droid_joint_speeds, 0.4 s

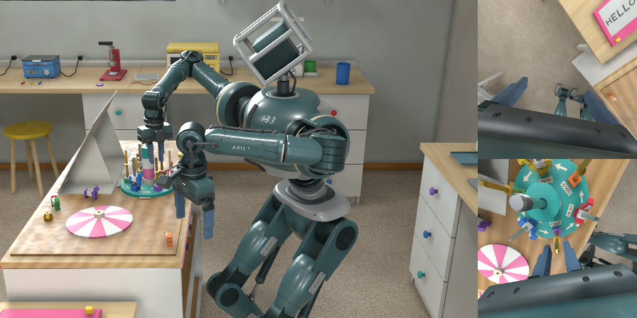R joints -7 108 5 131 -78 77 -49, 313 -342 142, 0 1 -100, -100 -1 0, 24. L joints 121 52 -110 86 108 -96 37, 495 318 251, 0 0 -100, 9 -100 0, 110. Torso joints 306. Base. Camera 1003 1372 887, -47 -80 -38, -86 51 0

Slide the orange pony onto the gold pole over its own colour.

[0.90, -0.07, -0.56, 0.06, 0.17, 0.32, -0.13, 0.78, -0.05, -0.19, -0.07, 0.35, 0.06, 0.29, 1.07, 0.00, 0.003, 0.000, 0.000, 0.000]
